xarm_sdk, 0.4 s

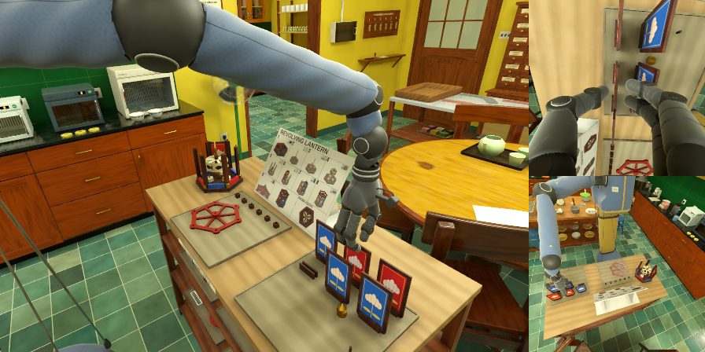R 863 -713 165, -2 -1 -100, -100 1 2, 25, tips 0 -24 177, 15 24 178, -15 24 178. Base. Camera 307 -1088 679, 52 72 -45, 80 -60 -5
arm.set_servo_cartesian([862.9, -712.8, 165.0, 179.1, -0.6, -90.7])
arm.set_gripper_position(142)
arm.move_thumb(0.0, -24.1, 176.7)
arm.move_index(15.2, 23.8, 178.1)
arm.move_middle(-15.2, 23.8, 177.9)
base.move(0.0, 0.0, 0.0)

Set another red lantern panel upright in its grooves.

arm.set_servo_cartesian([863.8, -712.6, 134.1, 179.3, -1.0, -90.6])
arm.set_gripper_position(97)
arm.move_thumb(0.0, -19.7, 175.6)
arm.move_index(15.2, 18.6, 177.8)
arm.move_middle(-15.2, 19.7, 177.6)
